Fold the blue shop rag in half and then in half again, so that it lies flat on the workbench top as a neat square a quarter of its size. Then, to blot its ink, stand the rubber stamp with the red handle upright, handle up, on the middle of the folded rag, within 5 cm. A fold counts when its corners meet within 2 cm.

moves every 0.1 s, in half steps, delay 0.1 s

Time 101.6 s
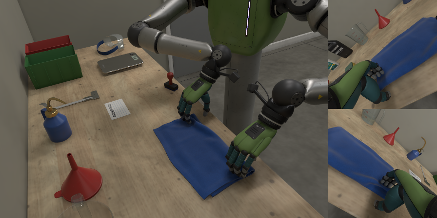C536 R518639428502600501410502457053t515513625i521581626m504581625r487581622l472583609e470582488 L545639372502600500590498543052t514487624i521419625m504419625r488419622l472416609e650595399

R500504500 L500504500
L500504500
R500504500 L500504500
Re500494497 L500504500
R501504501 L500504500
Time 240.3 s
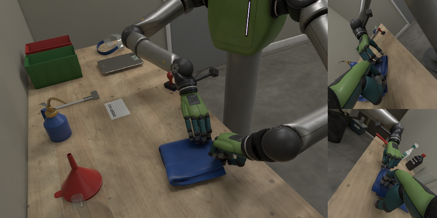C536 R520638403505598480523480405048t515515624i521579625m504579625r488580622l472581610e461590504 L531640373473596507548520414000t521456580i518454624m506457575r490460566l478461560e622601393

hold
hold
hold
hold
hold
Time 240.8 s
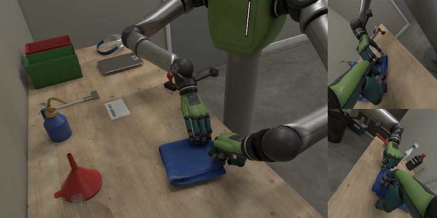C536 R520638403505598480523480405049t515515624i521579625m504579625r488580622l472581610e461590504 L531640373473596507548520414000t521456580i518452625m506457575r490460566l478461560e622601393

hold
L505500490
L508500482
L506498478
L508498476
L508498476
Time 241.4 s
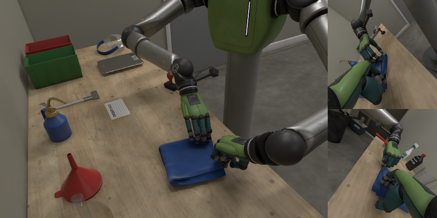C536 R520638403505598480523480405049t515515624i521579625m504579625r488580622l472581610e461590504 L533639370473596507548520414000t521456580i518452625m506457575r490460566l478461560e621600392

L508496476
L509490478
L511486482
L509482489
L504480499
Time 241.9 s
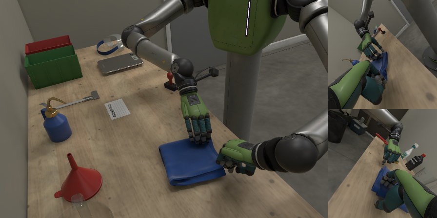C536 R520638403505598480523480405049t515515624i521579625m504579625r488580622l472581610e461590504 L535637364473596507548520414000t521456580i518452625m506457575r490460566l478461560e620598391

L500480511
L494484522
L488492531
L485500533
L485508531e508504503
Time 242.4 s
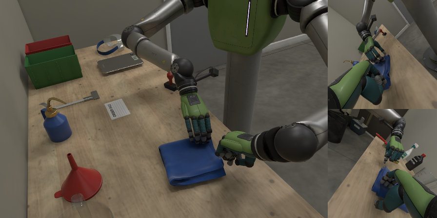C536 R520638403505598480523480405049t515515624i521579625m504579625r488580622l472581610e461590504 L534633369473596507548520414000t521456580i518452625m506457575r490460566l478461560e622599392

L486514524
L492512515
L497512508
L498506504
hold
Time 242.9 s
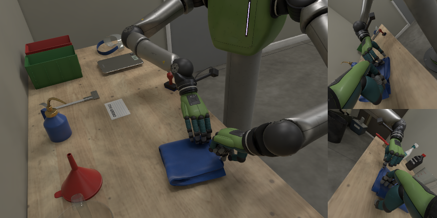C536 R520638403505598480523480405049t515515624i521579625m504579625r488580622l472581610e461590504 L531636374473596507548520414000t521456580i518452625m506457575r490460566l478461560e622600392

hold
hold
hold
L500494503504498502500
L500488508511498503500
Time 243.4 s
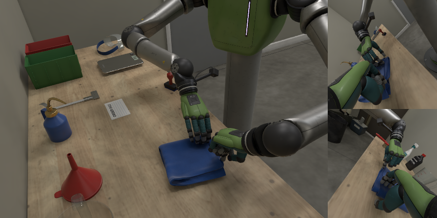C536 R520638403505598480523480405049t515515624i521579625m504579625r488580622l472581610e461590504 L531635374472596508548521415000t521456580i518452625m506457575r490460566l478461560e623600392

L495490518515500505500
L492496527515500505500
L492506529
L492516527503500500500
L495520515
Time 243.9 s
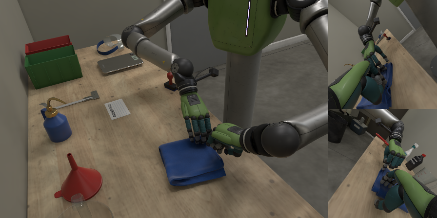C536 R520638403505598480523480405049t515515624i521579625m504579625r488580622l472581610e461590504 L529636381470594517548531418000t521456580i518452625m506457575r490460566l478461560e623603394

L498520504
L500516500
L500512497
L500506492
L503502489
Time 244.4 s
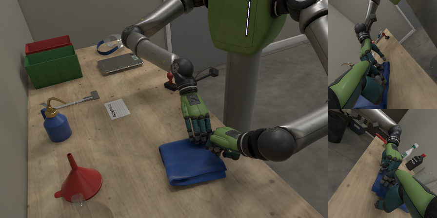C536 R520638403505598480523480405049t515515624i521579625m504579625r488580622l472581610e461590504 L529640381470594518548531418000t521456580i518452625m506457575r490460566l478461560e622604395

L503500489
L503500489
L503500489
L503500489
L503500489
